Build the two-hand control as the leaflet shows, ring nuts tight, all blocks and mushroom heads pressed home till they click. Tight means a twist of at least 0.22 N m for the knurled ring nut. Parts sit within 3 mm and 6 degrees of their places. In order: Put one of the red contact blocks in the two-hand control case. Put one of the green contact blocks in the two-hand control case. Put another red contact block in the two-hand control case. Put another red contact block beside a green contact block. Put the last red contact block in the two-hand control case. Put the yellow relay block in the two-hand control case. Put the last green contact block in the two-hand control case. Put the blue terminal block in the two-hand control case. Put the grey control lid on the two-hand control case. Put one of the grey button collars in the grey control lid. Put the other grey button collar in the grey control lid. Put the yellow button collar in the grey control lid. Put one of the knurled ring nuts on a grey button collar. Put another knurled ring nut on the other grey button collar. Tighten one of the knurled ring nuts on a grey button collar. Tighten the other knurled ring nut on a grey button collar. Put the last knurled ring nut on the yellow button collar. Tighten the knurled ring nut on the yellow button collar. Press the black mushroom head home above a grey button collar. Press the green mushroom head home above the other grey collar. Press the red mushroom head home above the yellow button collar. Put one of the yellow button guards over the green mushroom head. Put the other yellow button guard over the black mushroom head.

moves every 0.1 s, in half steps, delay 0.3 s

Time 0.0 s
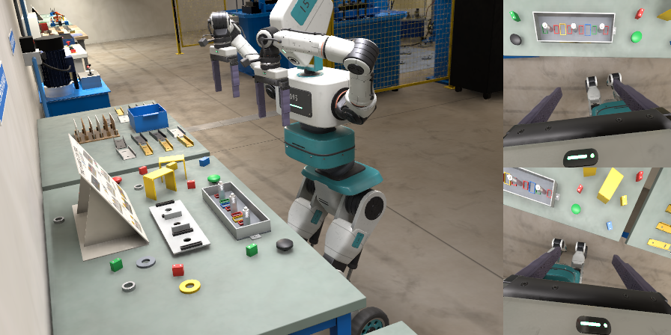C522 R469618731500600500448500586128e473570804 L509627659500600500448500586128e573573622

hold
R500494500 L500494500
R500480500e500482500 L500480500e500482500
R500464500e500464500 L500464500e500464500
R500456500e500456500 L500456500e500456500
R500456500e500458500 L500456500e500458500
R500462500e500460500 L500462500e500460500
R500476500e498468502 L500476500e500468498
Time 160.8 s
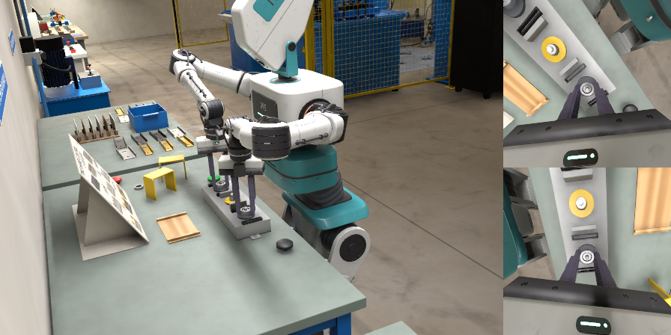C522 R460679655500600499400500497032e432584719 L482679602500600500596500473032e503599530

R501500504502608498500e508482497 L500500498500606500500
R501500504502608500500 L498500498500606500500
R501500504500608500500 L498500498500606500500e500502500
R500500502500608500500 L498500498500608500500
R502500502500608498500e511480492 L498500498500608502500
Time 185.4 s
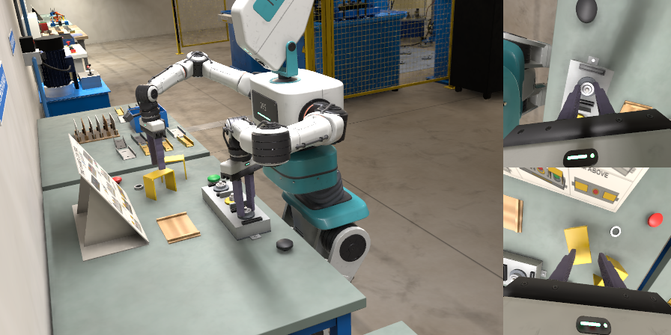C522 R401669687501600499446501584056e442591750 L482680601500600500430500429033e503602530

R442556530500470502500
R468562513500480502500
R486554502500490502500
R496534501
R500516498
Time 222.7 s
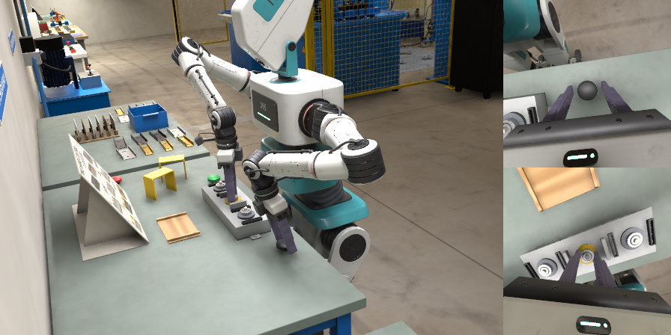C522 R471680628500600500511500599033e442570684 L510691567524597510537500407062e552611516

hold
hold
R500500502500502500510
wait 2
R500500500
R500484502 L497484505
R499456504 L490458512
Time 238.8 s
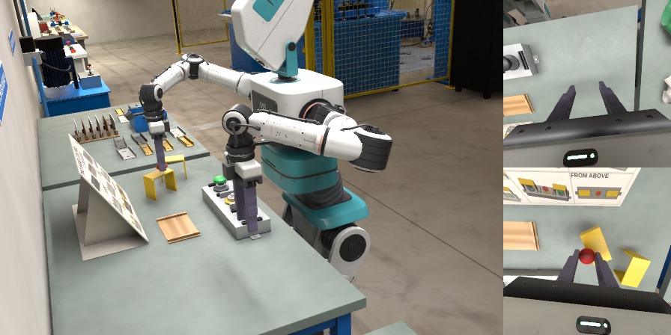C522 R409666674499600500475500597038e437591742 L485654534500600500537500407059e556605517

R588496433498494498500e488474437
R588496433500494498500e488476429
R589496435500494498500e491476422
R589496435498494498500
R589496435498494498500
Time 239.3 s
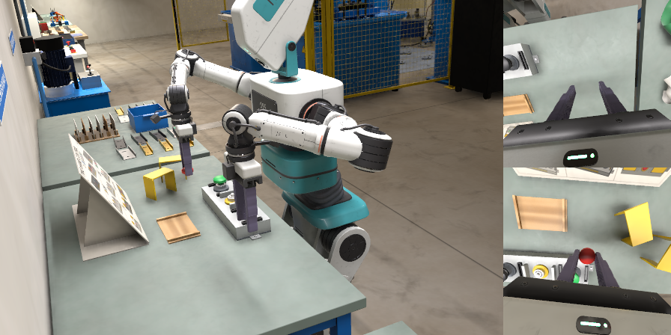C522 R434665656499600500471500596038e433585728 L485654534500600500537500407059e556605517

R589500435500494500500
R583506438500494500500
R565522451498496498500e510496425
R542538469e506506448
R518534487
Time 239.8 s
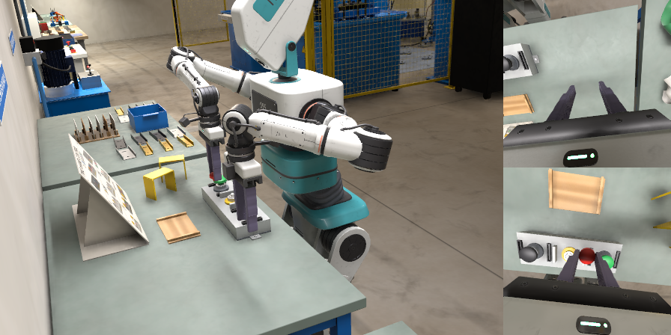C522 R461664636499600501465499594038e433579703 L485654534500600500537500407059e556605517

R505522495
R500510500
R498504500500498500500
R498500500
hold
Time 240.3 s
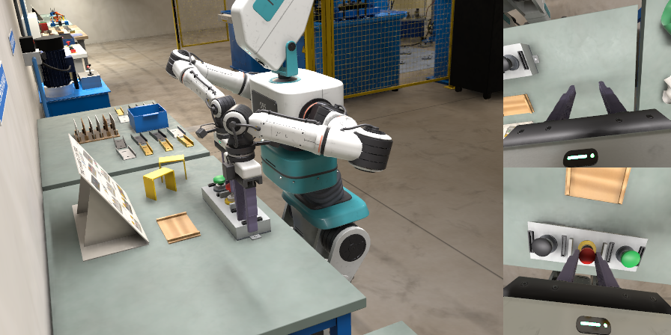C522 R471671628500600500463500593038e434580689 L485654534500600500537500407059e556605517

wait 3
R500502500
R500506500
R502512500
R502516500
R500520500
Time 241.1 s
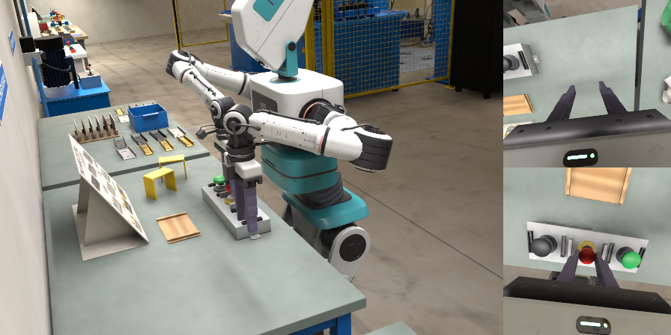C522 R471672628500600500462500593038e434581689 L485654534500600500537500407059e556605517

R500528500
R500518500
R500516500
R500506500
R500496500
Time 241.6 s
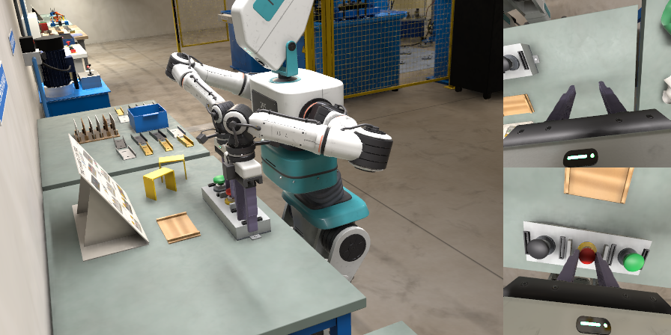C522 R471675628500600500462500593038e434582688 L485654534500600500537500407059e556605517

R502492500
hold
hold
hold
R502492500500500500513
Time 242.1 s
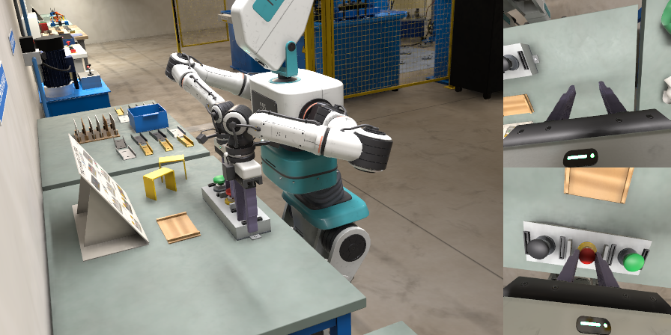C522 R471675628500600500463500593038e434582688 L485655534500600500537500407059e556605517

hold
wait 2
R498496502
R493474507500498500500
R487450518500494500540
R471454543500482500540
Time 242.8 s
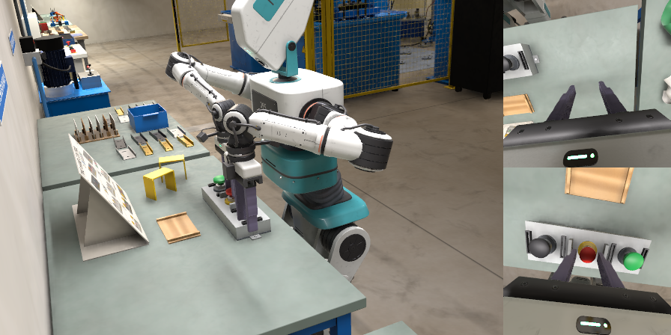C522 R472674628500600500462500593051e434582688 L485654534500600500537500407059e556605517

R454470568500470500540e491500595
R444484580502464500528e493510605
R442492582502464500500e497520608
R444494582502464500500
R443494584502464500500
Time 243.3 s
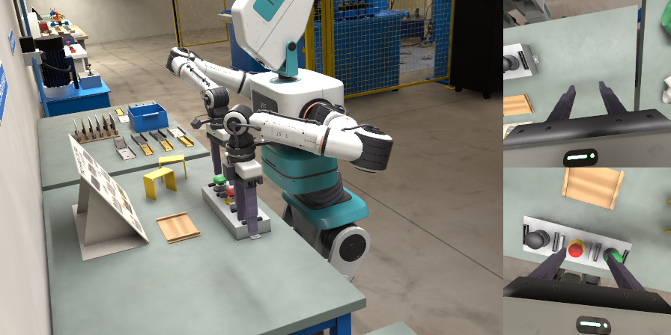C522 R465665637500600499450501587111e433580703 L485655534500600500537500407059e556605517

R443496584502464502500
R442496582502464502500
R442494582502464502500e535528590
R442494582502464502500e542524582
R442494582502464502500
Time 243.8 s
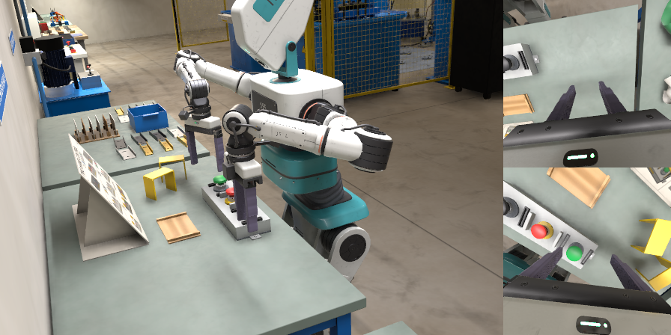C522 R449662660500600499424501564119e435588734 L485654534500600500537500407059e556605517

R440494583502464502500
R440494583502464502500
R442494582502466500500
R442494582502466502500
R440496583502464502500
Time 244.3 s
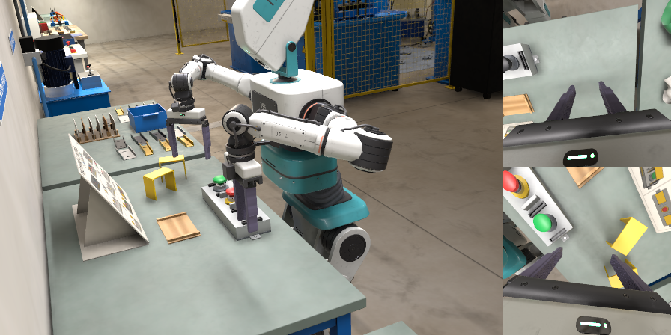C522 R433661683500600499406500534119e446597757 L485654534500600500537500407059e556605517

R440500583502464502500
R444508578502466502500
R459522559502474502500
R473536535502484502500
R486532516502492502500
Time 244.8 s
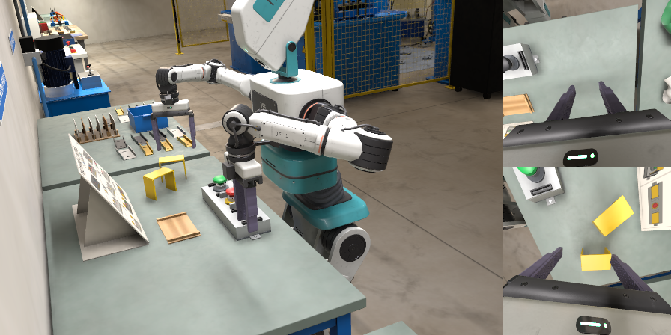C522 R418660705500600499400500500119e457604769 L485654534500600500537500407059e556605517

R495520505
R500510500
hold
hold
hold
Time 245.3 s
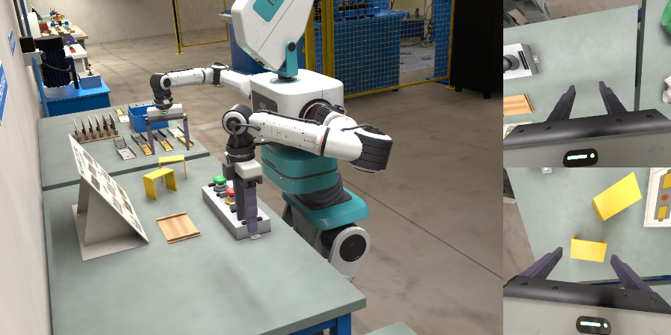C522 R411666715500600500401500486119e460608771 L485654534500600500537500407059e556605517

hold
R497522496
R495544495500498500500e498500498
R497550496
R498544500
R502528500
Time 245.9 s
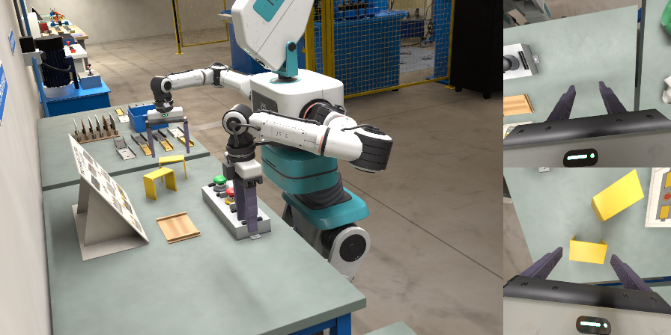C522 R411670714500600500401500486119e460608771 L485654534500600500537500407059e556605517

R500508500
R500500500
R500500500498500500465
hold
R500500500500500500500
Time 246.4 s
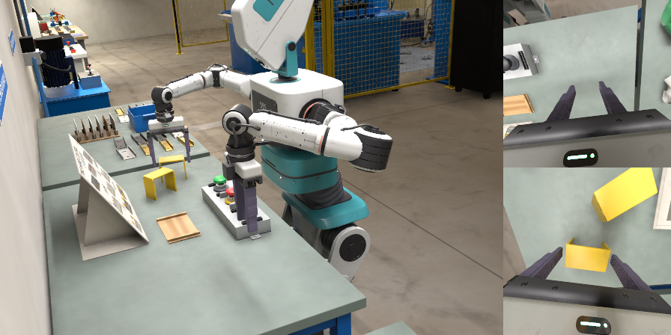C522 R411678714500600500401500485119e459609771 L485654534500600500537500407059e556605517

hold
hold
hold
hold
hold
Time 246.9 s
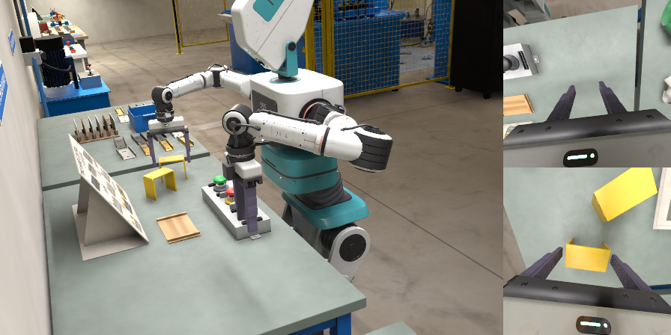C522 R411678714500600500401500485119e460609771 L485654534500600500537500407059e556605517

hold
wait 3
R503466495500504500500
R510432488500510500500
R522428474500522500500
R532440460500532500500
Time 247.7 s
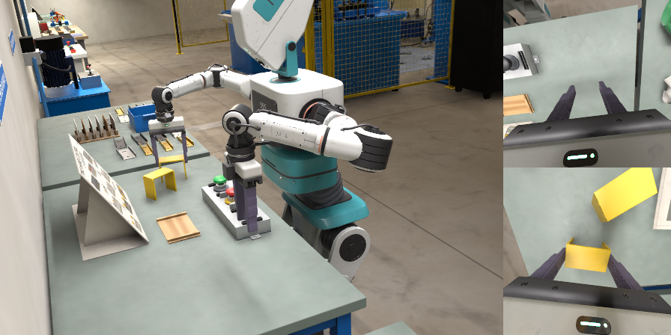C522 R411678714500600500401500485096e460609771 L485654534500600500537500407059e556605517

R541458451500536498500
R548472444500538498500e478474479
R551482441500538498500
R551484439500536498500
R551486439500536498500
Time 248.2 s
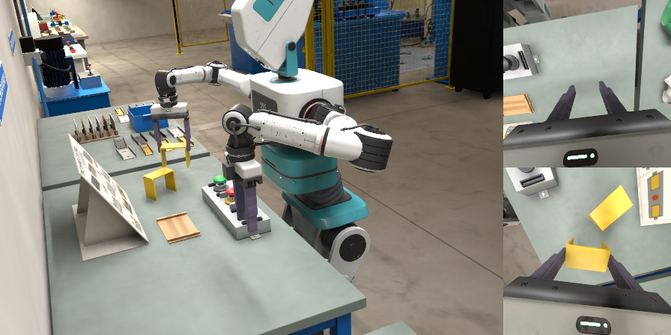C522 R418662706499600500400499508096e457605769 L485654534500600500537500407059e556605517

R551486439498538498500
R551486439498538498500
R551486439500538498500e468464454
R551486439500538500500e472456454
R551486437498538500500
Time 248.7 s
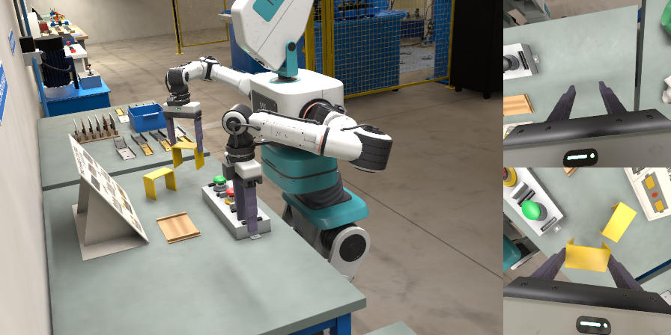C522 R430658691500600501408499539096e450598761 L485654534500600500537500407059e556605517

R551486439498538498500
R549486439498538498500
R551488437498536498500
R551492439498536498500
R547506442500538500500e488460429
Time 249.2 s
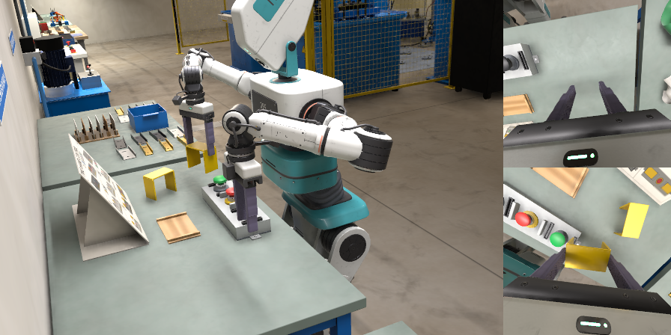C522 R446654672500600500431499572096e442587747 L485654534500600500537500407059e556605517

R542522449500534500500e489470431
R525542470498520498500e489496455
R506552489498508498500
R498542500
R500524500
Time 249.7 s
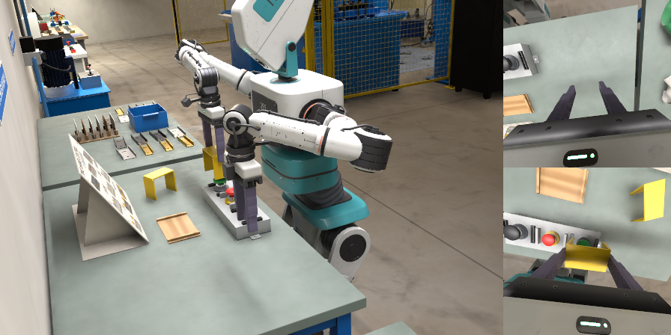C522 R459654656499600501460499592096e437577726 L485654534500600500537500407059e556605517

R500510500
hold
hold
hold
hold
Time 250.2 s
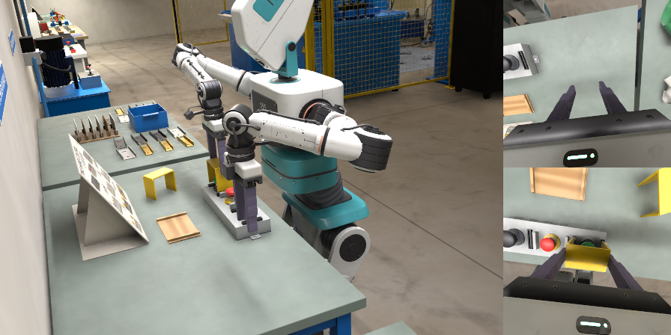C522 R460663655500600500463500593096e435580724 L485654534500600500537500407059e556605517

R500502500
R500506502500498500500
R500510502
R500514500
R500514500
R500512500
R500508500
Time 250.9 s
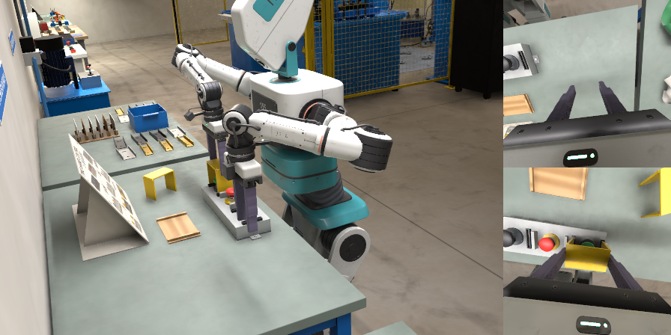C522 R460665655500600500462500593096e434580724 L485654534500600500537500407059e556605517

hold
hold
R500504500500500500511
hold
hold
hold
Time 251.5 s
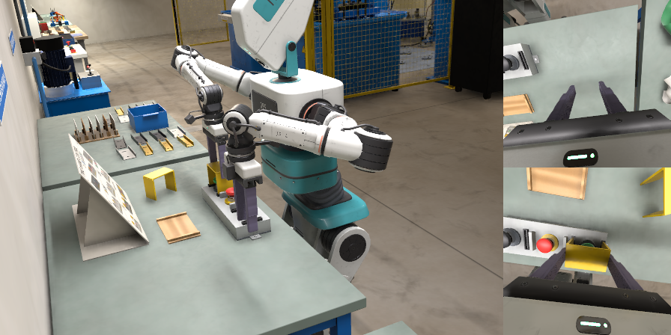C522 R460667655500600500462500593096e434581723 L485654534500600500537500407059e556605517

hold
hold
R500482500
R498454500
R487442506498508500511
R468452513500520500500
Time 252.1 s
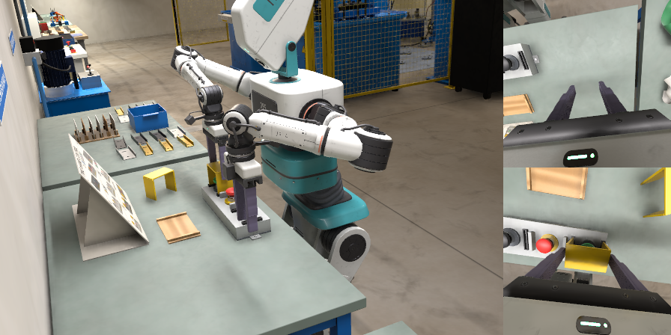C522 R460668655500600500462500593107e434581722 L485654534500600500537500407059e556605517

R451470520500528500500
R441486526500534498500e515504542
R438498528500536500500
R437502526500536502500
R437504526502536500500
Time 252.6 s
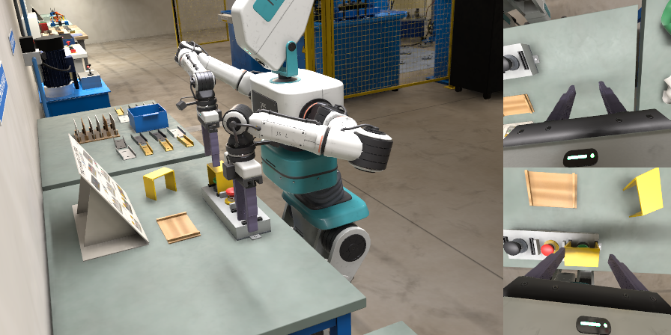C522 R455656657500600500472500596107e437579731 L485654534500600500537500407059e556605517

R437504526502534500500
R437504526500534502500
R437504526500536502500
R437504526500536502500
R437504526500534500500
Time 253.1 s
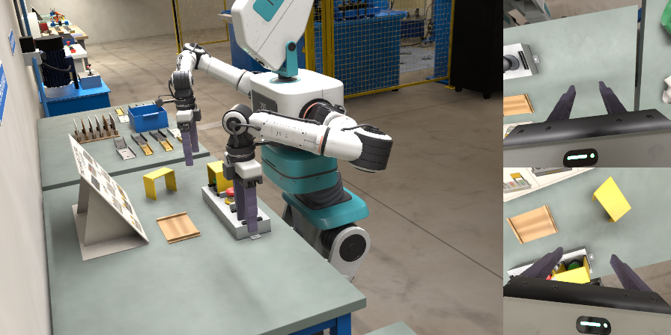C522 R436656665501600500509500600118e440583740 L485654534500600500537500407059e556605517

R437504526500534500500e504504510
R437506526500536502500
R439508526500536502500
R441516526500536502500
R451524520500530502500
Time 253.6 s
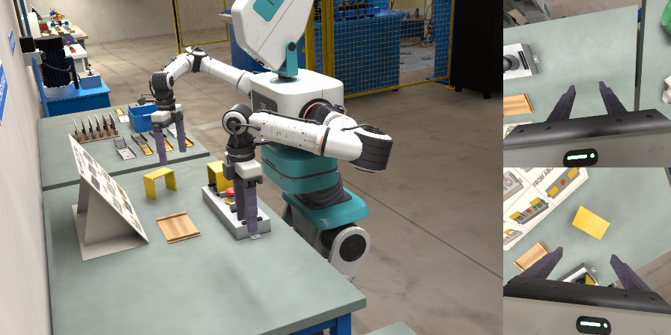C522 R419657672501600500542500591118e441586744 L485654534500600500537500407059e556605517

R466534514500522500500
R481536507500512500500
R492526503500506502500
R498514500
hold
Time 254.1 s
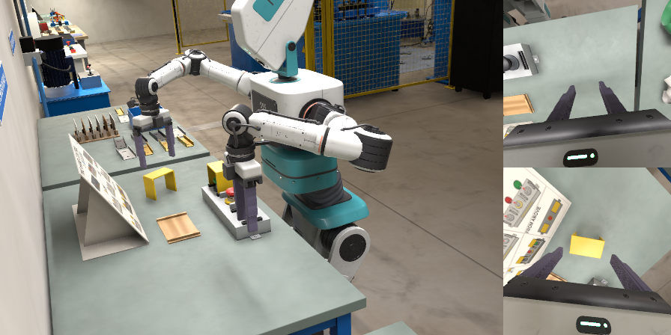C522 R405663678501600499567500574118e440589745 L485654534500600500537500407059e556605517

hold
hold
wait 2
R500522500500498500500
R500546500500496500500e495508497
R500554500
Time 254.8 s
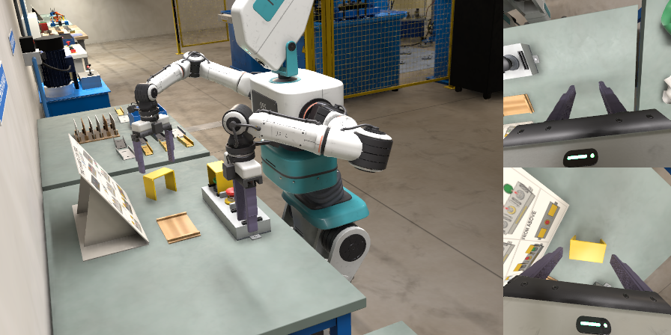C522 R404667679500600500569501572118e439590745 L485654534500600500537500407059e556605517

R502546500
R502528500
hold
hold
R500498500500500500466
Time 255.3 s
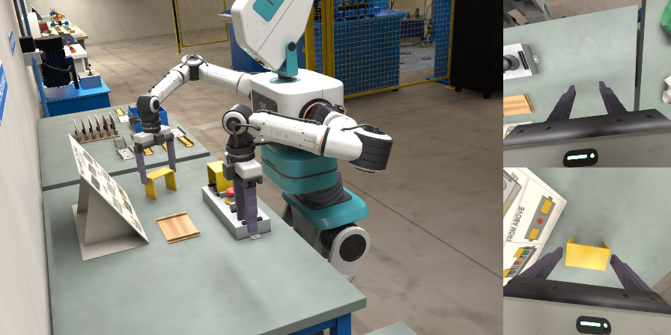C522 R404678679500600500568500574118e438593744 L485654534500600500537500407059e556605517

hold
hold
hold
hold
hold
hold
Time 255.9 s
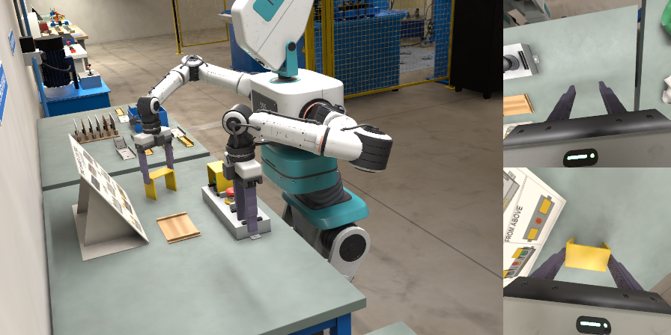C522 R404678679500600500568500574096e438594744 L485654534500600500537500407059e556605517

hold
R508474485500496500500
R519448465500488500500
R533448440500480500500
R544464420500474500500e483470444
R548474411500472500500
R550478409500472500500
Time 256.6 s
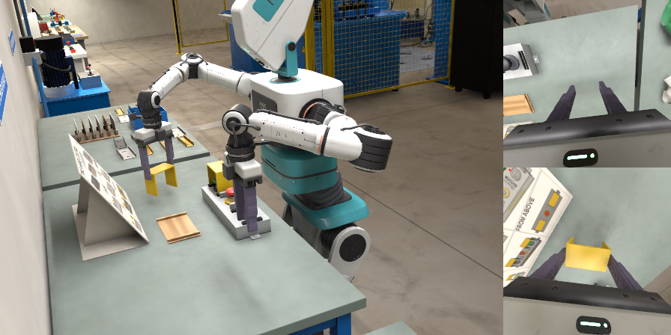C522 R407671673500600500563501578096e437591742 L485654534500600500537500407059e556605517

R550482409500472498500
R550482409500472498500e489482421
R550480409498472500500e495480420
R550478409498472500500e497484419
R550480409498472500500e501490417
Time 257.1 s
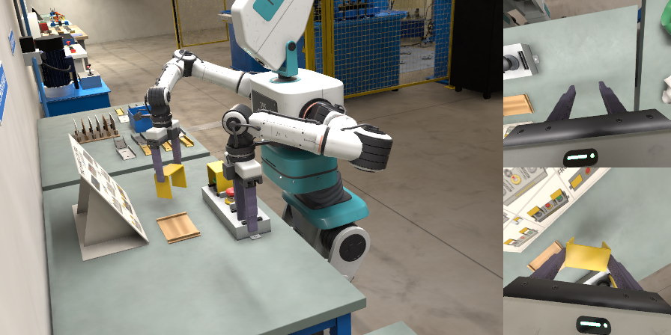C522 R419665651500600501542500591096e432585724 L485654534500600500537500407059e556605517

R550482409498472500500e506492414
R555482412500472500500e511494415
R557480416500472500500e515494419
R569480426498472500500e521492428
R581480438498472498500e524490437
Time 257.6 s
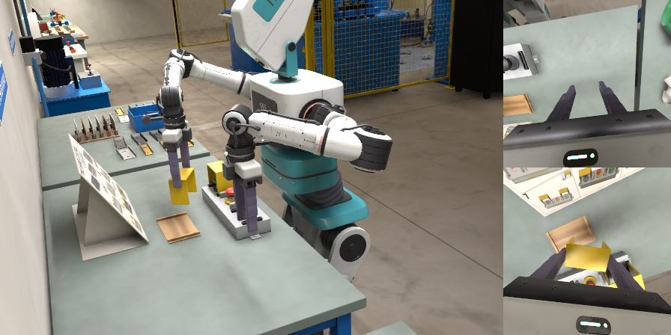C522 R435659623500600500514500599096e432581700 L485654534500600500537500407059e556605517

R590482455498472500500
R596482470498472500500
R602484477500472500500
R600488482500472498500
R594506483500474498500e527494457
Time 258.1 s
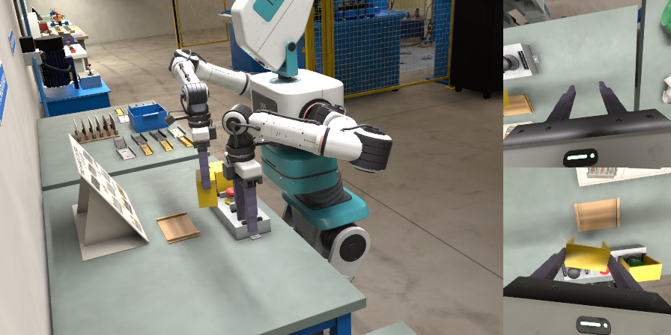C522 R457654606499600500486500599096e439578680 L485654534500600500537500407059e556605517

R581526485500478498500e526500457
R547542490500486500500
R514550498
R500540500
R498524500
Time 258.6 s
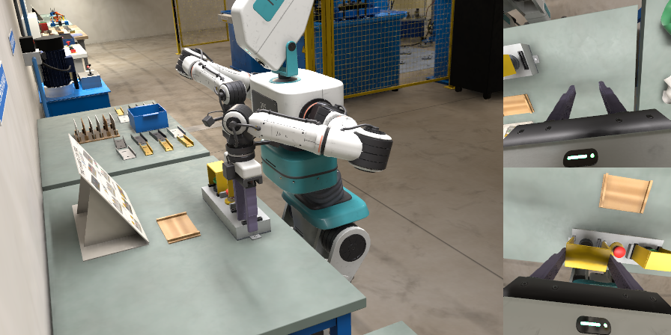C522 R480654602500600500465500594096e446576668 L485654534500600500537500407059e556605517

hold
R500502500
hold
hold
hold
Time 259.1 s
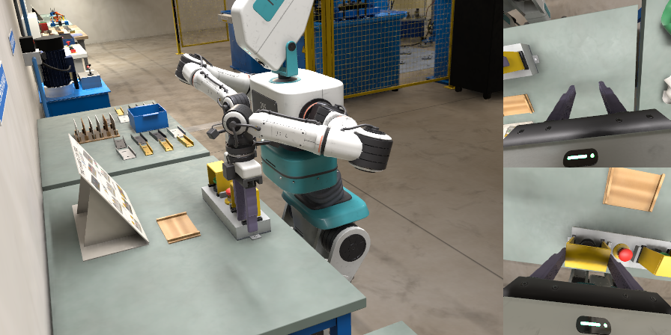C522 R482663602500600500463500593096e446580665 L485654534500600500537500407059e556605517

R500502500
R498506498
R498510498
R500512500
R502514502
R500514500
R500508500
hold
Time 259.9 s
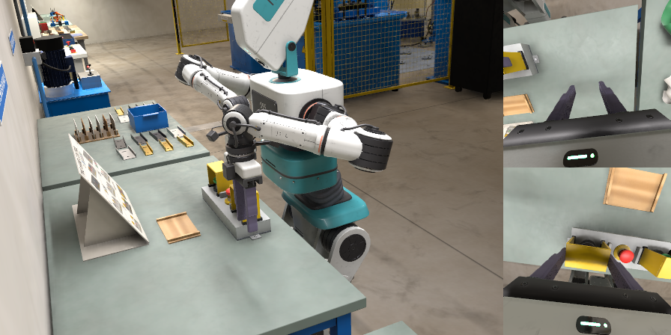C522 R482665601500600500463500593096e445581665 L485654534500600500537500407059e556605517

hold
R500504500500500500511
hold
hold
hold
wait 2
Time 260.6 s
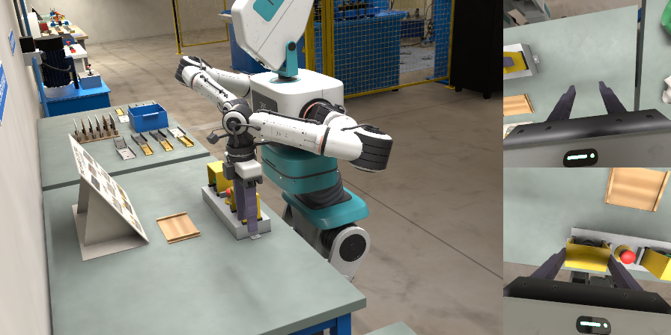C522 R482667601500600500463500593096e445582665 L485654534500600500537500407059e556605517

R500484500
R498456500
R492436515
R485434543e490464550
R476442565e483466568
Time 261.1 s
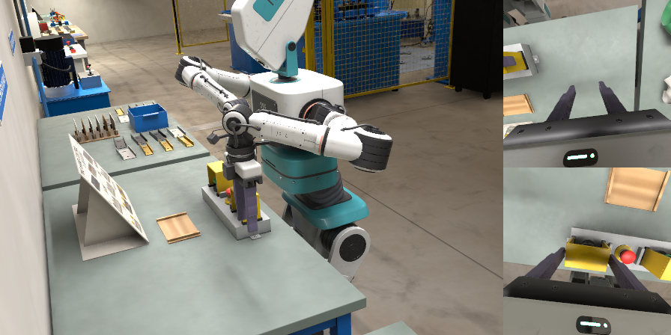C522 R482666601500600500463500593107e445582665 L485654534500600500537500407059e556605517

R472452577e476476579
R469462584e475484585
R467466586e478488589
R470468580e483492584
R475472571e490496575
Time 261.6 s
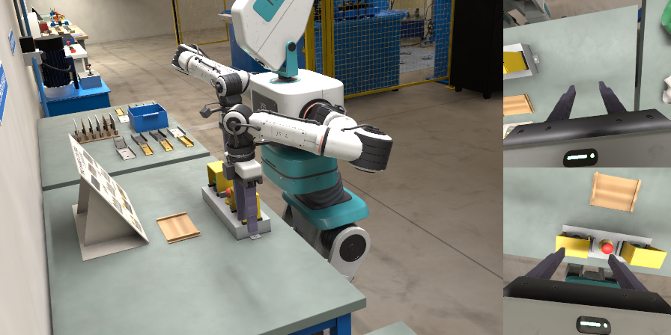C522 R477650614500600499463501593107e441574680 L485654534500600500537500407059e556605517

R482482550
R491494522
R499500504
hold
hold
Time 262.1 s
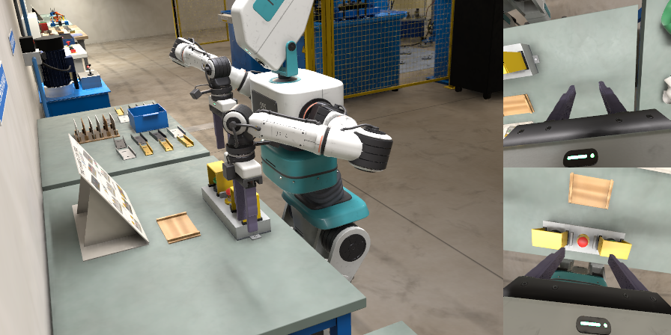C522 R470642633500600499463501593107e437572702 L485654534500600500537500407059e556605517

hold
hold
hold
hold
hold
